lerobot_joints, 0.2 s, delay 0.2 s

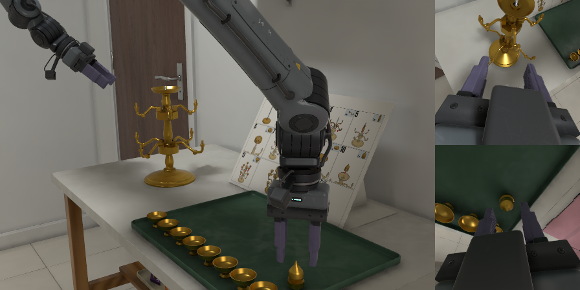R joints -32 29 4 79 -35 -39 11, 146 -436 65, 0 0 -100, 43 -90 0, 43. L joints -3 80 -60 109 5 10 41, 315 313 289, 48 -60 -64, -79 -62 0, 60. Torso joints 760. Base. Camera -497 -855 450, 71 66 -25, 67 -74 -2
{"right_j1.pos": -31.7, "right_j2.pos": 28.5, "right_j3.pos": 3.7, "right_j4.pos": 78.6, "right_j5.pos": -34.8, "right_j6.pos": -39.2, "right_j7.pos": 10.6, "right_grip.pos": 46, "left_j1.pos": -3.5, "left_j2.pos": 79.9, "left_j3.pos": -59.7, "left_j4.pos": 108.6, "left_j5.pos": 5.0, "left_j6.pos": 10.3, "left_j7.pos": 41.5, "left_grip.pos": 64, "t1.pos": 759.5, "forward.pos": 0.0, "left.pos": 0.0, "turn_left.pos": 0.0}

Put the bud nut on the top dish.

{"right_j1.pos": -26.9, "right_j2.pos": 27.3, "right_j3.pos": -0.3, "right_j4.pos": 69.5, "right_j5.pos": -30.0, "right_j6.pos": -35.8, "right_j7.pos": 6.2, "right_grip.pos": 44, "left_j1.pos": -3.5, "left_j2.pos": 79.9, "left_j3.pos": -59.7, "left_j4.pos": 108.6, "left_j5.pos": 4.9, "left_j6.pos": 10.3, "left_j7.pos": 41.5, "left_grip.pos": 64, "t1.pos": 759.5, "forward.pos": 0.0, "left.pos": 0.0, "turn_left.pos": 0.0}
